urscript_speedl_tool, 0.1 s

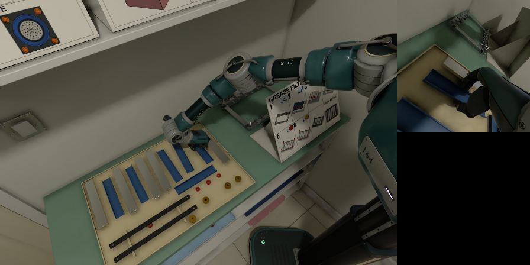R -56 778 580, 0 100 0, 84 0 54, 30, tips 15 25 124, 23 69 125, 6 70 125, -10 40 59, -21 40 54. Base. Camera 1649, -5 76 65, 100 7 0

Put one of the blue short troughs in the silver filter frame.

speedl(in_tool([0.000, -0.003, -0.029, 0.06, -0.02, 0.00]), a=5)
rq_move(215)
set_thumb([0.000, 0.000, 0.000])
set_index([0.000, 0.000, 0.000])
set_middle([0.000, 0.000, 0.000])
set_ring([0.000, 0.000, 0.000])
set_little([0.000, 0.000, 0.000])
set_base([0.000, 0.000, 0.00])
